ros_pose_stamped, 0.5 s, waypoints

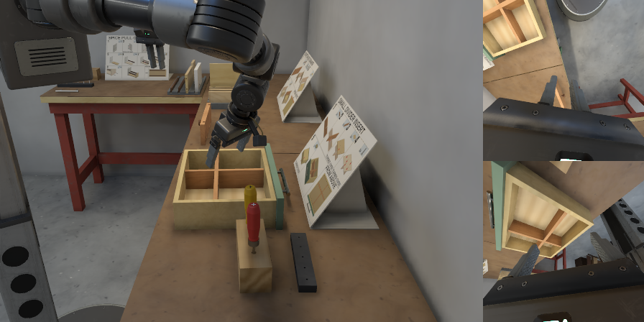R 393 -324 1052, -5 45 -89, -96 -26 -8, 100. L 414 168 1188, 9 5 -99, -49 87 0, 26. Base. Camera -64 -1140 1469, 48 77 -42, 85 -53 0
right_pose: {position: {x: 0.3934, y: -0.3237, z: 1.0519}, orientation: {x: -0.778, y: 0.583, z: 0.161, w: 0.171}}
right_gripper: {position: 0.0995}
left_pose: {position: {x: 0.4135, y: 0.1678, z: 1.1877}, orientation: {x: -0.256, y: 0.965, z: 0.011, w: 0.051}}
left_gripper: {position: 0.0258}
base: {forward: 0.0000, left: 0.0000, turn_left: 0.000}

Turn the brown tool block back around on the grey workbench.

right_pose: {position: {x: 0.3534, y: -0.5102, z: 1.1156}, orientation: {x: -0.612, y: 0.745, z: 0.216, w: 0.154}}
left_pose: {position: {x: 0.4134, y: 0.1670, z: 1.1879}, orientation: {x: -0.256, y: 0.965, z: 0.011, w: 0.051}}
